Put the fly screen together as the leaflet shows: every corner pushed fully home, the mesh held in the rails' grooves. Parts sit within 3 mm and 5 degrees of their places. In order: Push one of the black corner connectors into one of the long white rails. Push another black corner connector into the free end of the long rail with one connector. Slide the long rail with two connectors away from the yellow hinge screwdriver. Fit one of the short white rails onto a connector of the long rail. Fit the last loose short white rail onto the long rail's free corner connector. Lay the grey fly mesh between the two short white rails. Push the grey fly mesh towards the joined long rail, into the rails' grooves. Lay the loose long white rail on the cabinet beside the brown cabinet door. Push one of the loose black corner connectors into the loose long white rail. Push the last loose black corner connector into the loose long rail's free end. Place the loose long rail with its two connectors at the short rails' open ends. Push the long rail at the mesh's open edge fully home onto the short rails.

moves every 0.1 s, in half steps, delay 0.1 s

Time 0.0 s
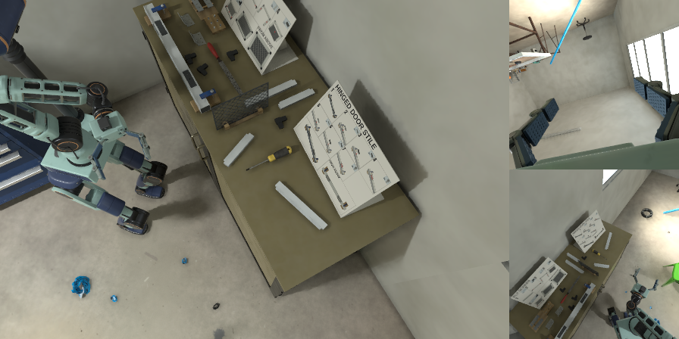C568 R398755354545506411589495544138e287718398

hold
B501499502
B505495508
B510490517
B515486526
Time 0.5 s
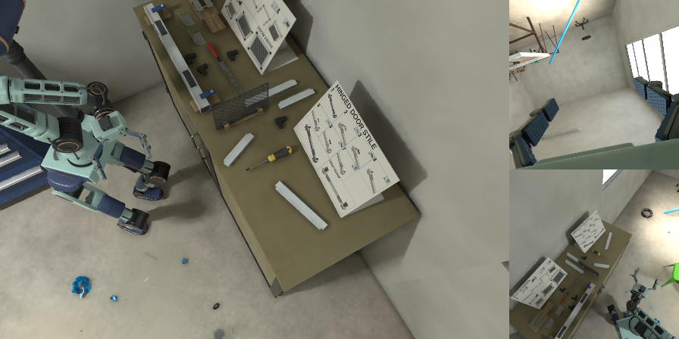C568 R401755354547506412588495547138e289718395

B519482534
B524478541
B528474547
B531471553
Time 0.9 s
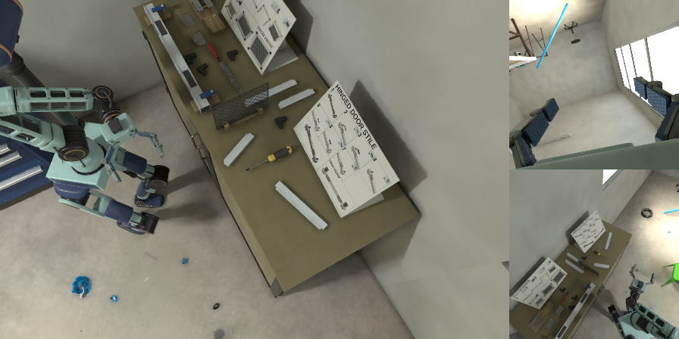C568 R414755353557506418582495557138e298718381

B534469558
B536468561
B537467562
B539465565
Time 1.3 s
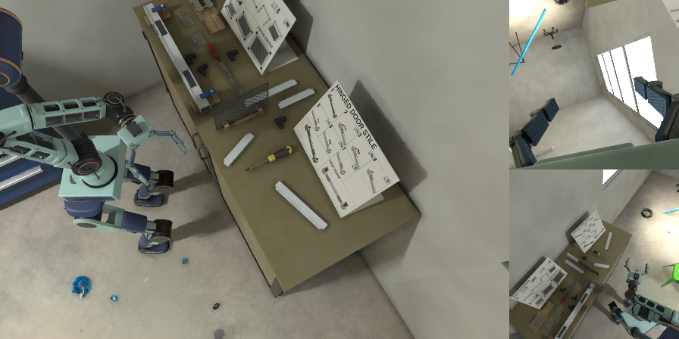C568 R435754356571506430570495571138e316718362

B539466564
B539466565
B537467563
B535468560
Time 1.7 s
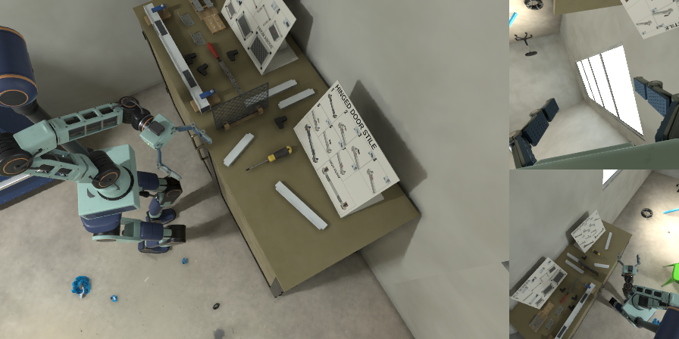C568 R456755363584506445555495584138e338718345

B532471555
B530473551
B526477543
B522480537
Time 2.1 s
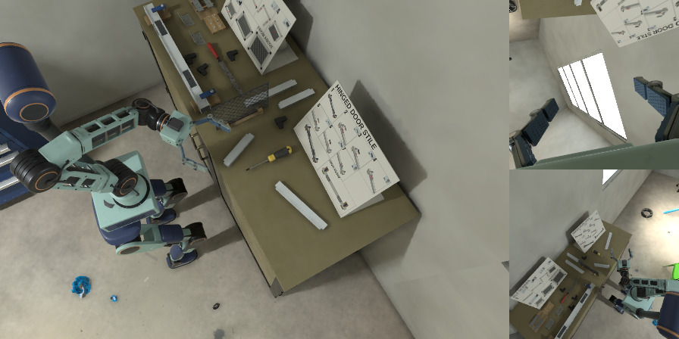C568 R472755372591506459541495591138e358718336

B517484530
B512487523
B507492513
B503497505
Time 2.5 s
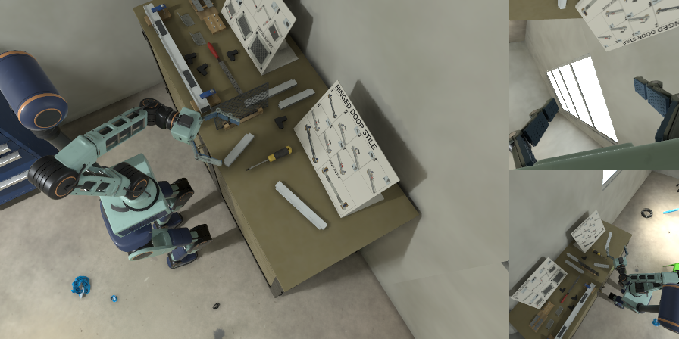C568 R478755376594506466535495594138e367718332

hold
hold
hold
hold
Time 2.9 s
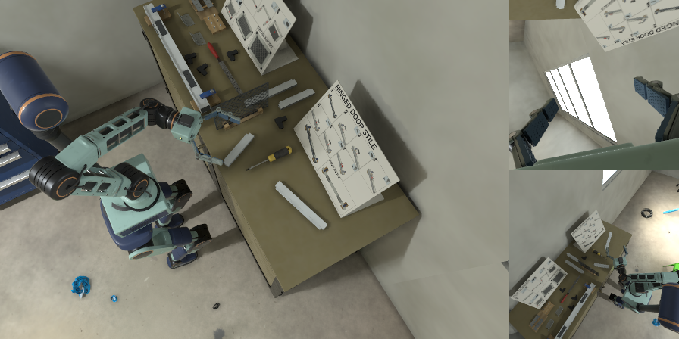C568 R478755377594506466534495594138e367718332

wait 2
R503504499501502503500
R507510494502508507500
R510516491504512512500
R510522491506516517500e510488536
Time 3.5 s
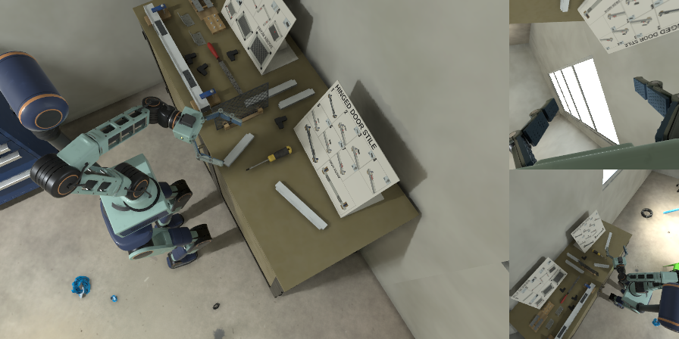C568 R479757376592512461539496592138e369717335

R511532489509522523500e516486549
R514540492512524526500e524484554
R515550495514528531500e532484562
R510558502517530534500e541486567
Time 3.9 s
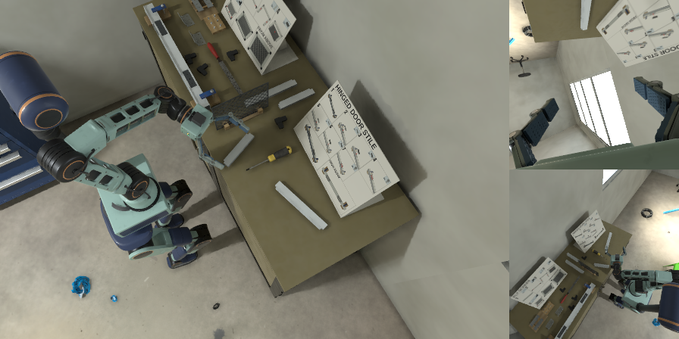C568 R482765373579532447556498583138e374714347

R508568512522530538500e549490568
R509574523525530540500e555494570
R509578538529528541500
R510582553535528543500
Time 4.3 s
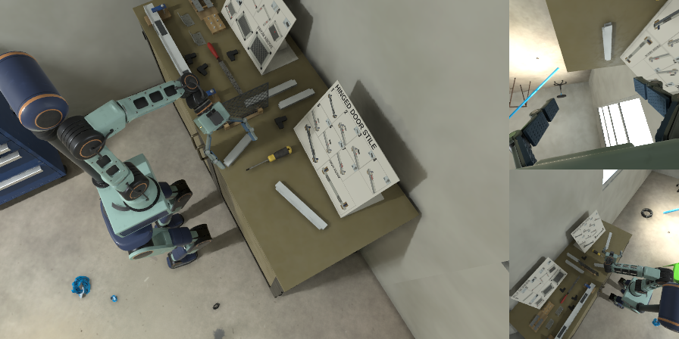C568 R484781378551562441574504568138e386713362

R512584564539526543500
R518582576543524540500
R525576585546522537500e587524546
R533568592547520533500
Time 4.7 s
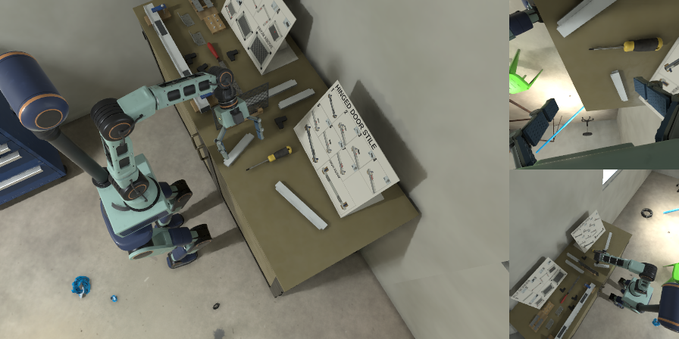C568 R488799394517589458584510554138e405717376

R539560594551516530500
R543550594550514526500
R550540588550514521500
R555530579546512515500
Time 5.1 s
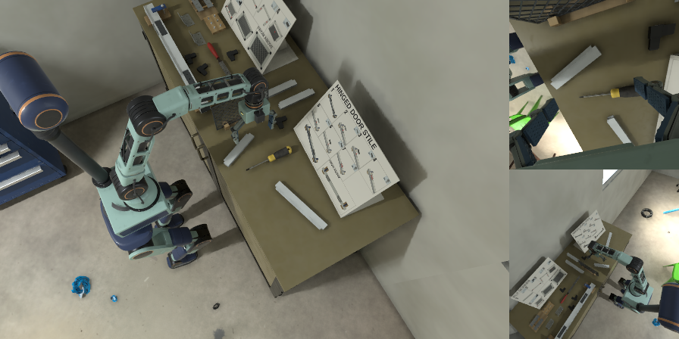C568 R498811414494599491588510547138e425725381

R556520573544510513500e563538503
R554514561541508509500e553536501
R549510551536508505500e545532496
R540504537529508503500e535524492
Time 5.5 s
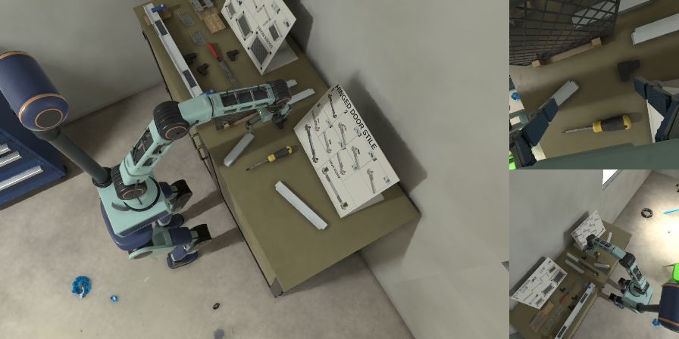C568 R509814428486597521590504542138e438734382

R530500527521506502500
R523500517515504501500
R512500509509502499500
hold
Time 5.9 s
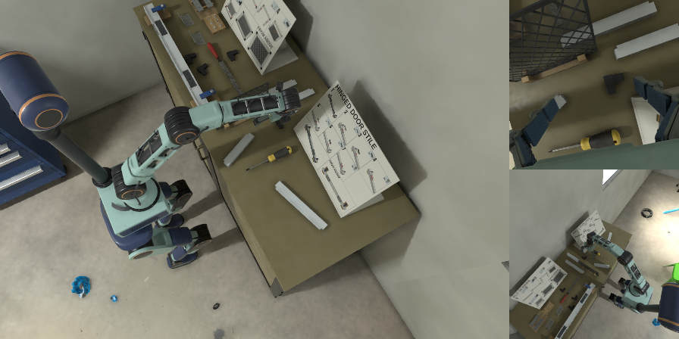C568 R515815432485593532592500540138e442737381

hold
hold
R507506505500500500460
R514512508500500500460
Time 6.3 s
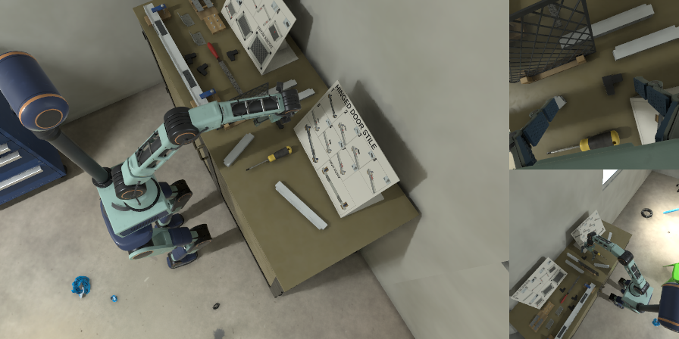C568 R515815433486593533592500540135e443738381

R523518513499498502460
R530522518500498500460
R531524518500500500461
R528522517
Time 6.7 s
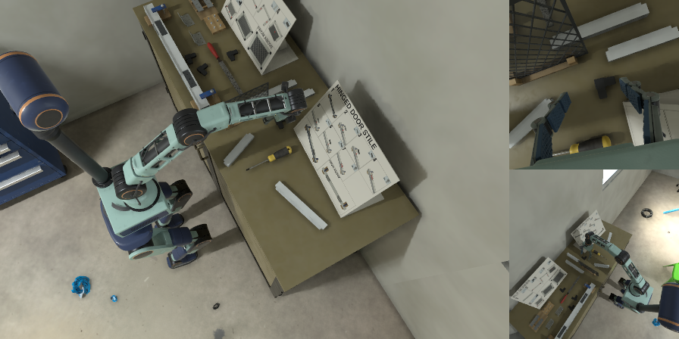C568 R521819436485593533591501541083e449745383

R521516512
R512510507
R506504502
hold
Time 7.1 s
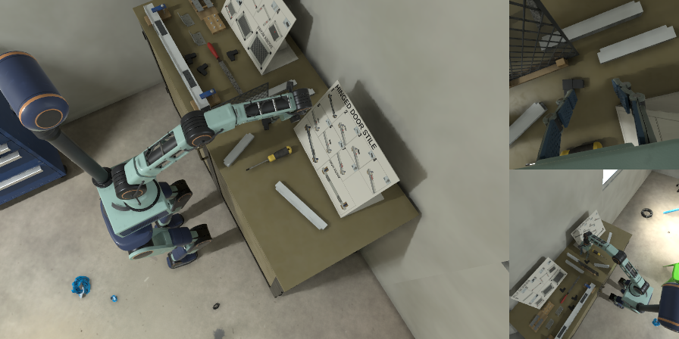C568 R524822438485593533591501540073e452750385

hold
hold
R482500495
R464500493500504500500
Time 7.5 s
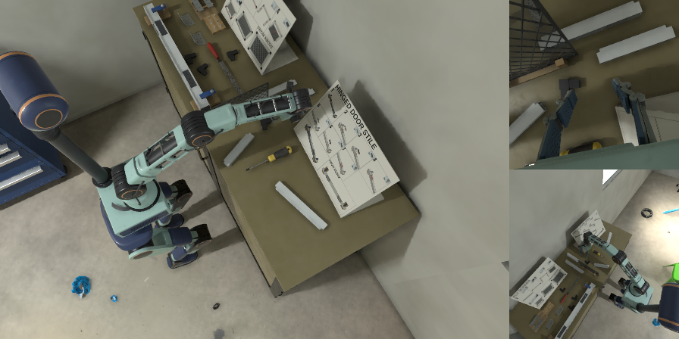C568 R523822438485593533591501540073e451748384

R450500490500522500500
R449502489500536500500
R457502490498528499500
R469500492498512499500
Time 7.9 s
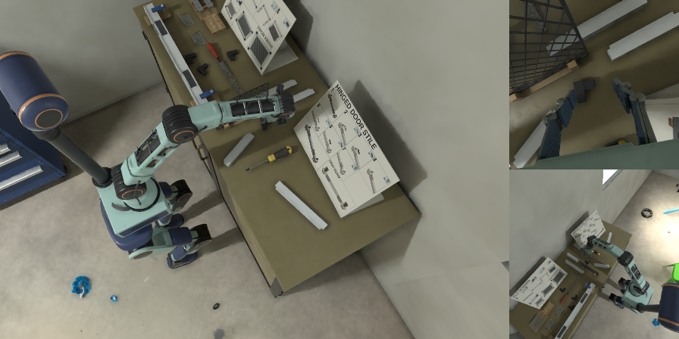C568 R512822435492593535598500522073e438734381

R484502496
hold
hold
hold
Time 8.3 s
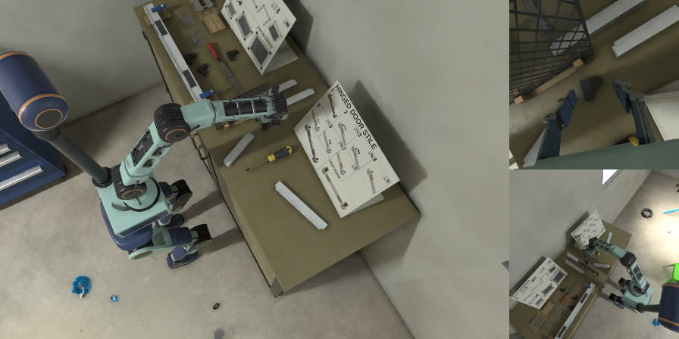C568 R510822435493593535598500521073e436732380

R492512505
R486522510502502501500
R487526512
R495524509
